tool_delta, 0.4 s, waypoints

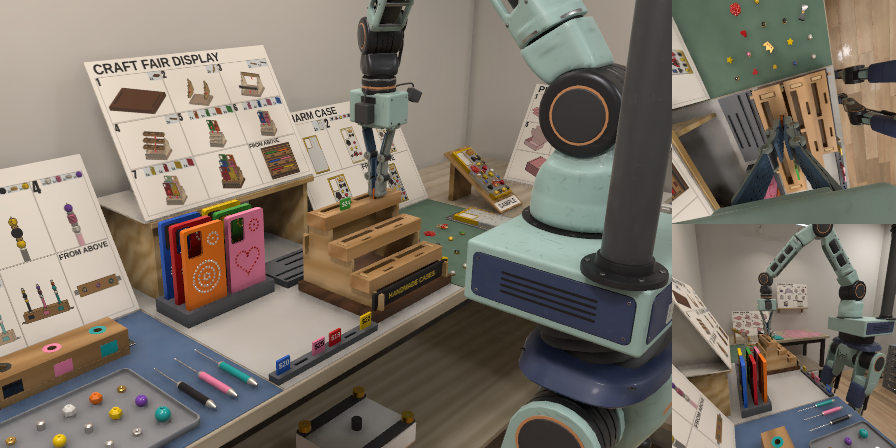R 80 387 1280, 1 100 0, 74 0 -68, 3. Base. Camera 575, 0 34 94, 100 0 0

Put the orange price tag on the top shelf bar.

R500500501500500500515 B500500500
